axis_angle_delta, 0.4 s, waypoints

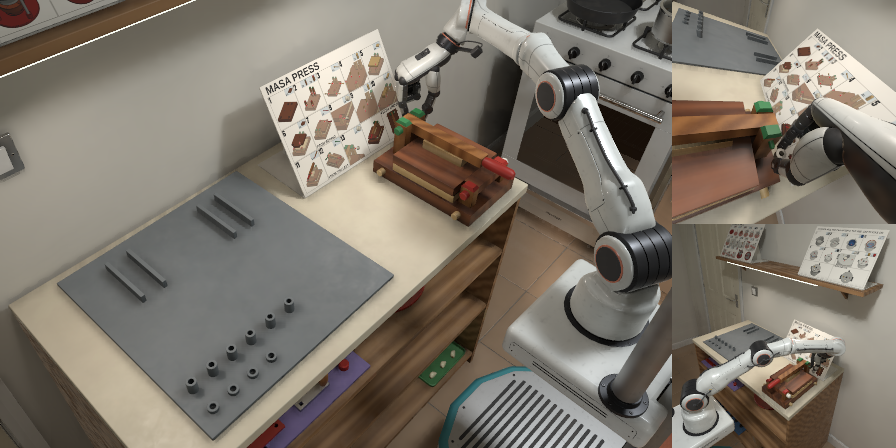R 741 -162 105, -14 11 -98, 59 81 1, 5, tips 22 47 176, 24 82 178, 9 64 89, -14 60 80, -31 59 73. Base. Camera -102 957 1070, 51 -49 -71, -69 -72 1

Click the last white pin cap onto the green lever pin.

position: -1.0 0.3 9.1; rotation: -0.44 -0.45 -0.77 5.0; gripper: 0.0; thumb: 0.2 2.3 -0.7; index: 0.3 -2.1 -0.8; middle: 0.0 0.0 0.0; ring: 0.0 0.0 0.0; little: 0.1 0.0 0.0
base: 0.0 0.0 0.0
